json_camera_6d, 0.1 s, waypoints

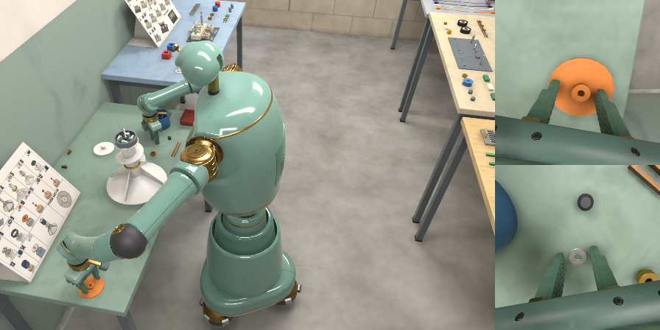R -436 -121 1963, 0 73 69, 57 57 -60, 33. L -530 400 1404, 0 73 69, -42 62 -66, 49. Base. Camera 1992, 0 -73 -69
{"right": {"position": [-0.436, -0.121, 1.963], "rotation": [0.822, -0.388, 0.417, 0.569, 0.566, -0.597], "gripper": 0.033}, "left": {"position": [-0.530, 0.400, 1.404], "rotation": [0.906, 0.292, -0.307, -0.423, 0.620, -0.661], "gripper": 0.049}, "base": [0.000, 0.000, 0.000]}

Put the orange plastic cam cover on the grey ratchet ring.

{"right": {"position": [-0.436, -0.120, 1.964], "rotation": [0.822, -0.392, 0.413, 0.570, 0.564, -0.597], "gripper": 0.033}, "left": {"position": [-0.529, 0.400, 1.404], "rotation": [0.906, 0.290, -0.307, -0.422, 0.622, -0.659], "gripper": 0.042}, "base": [0.001, 0.000, 0.000]}
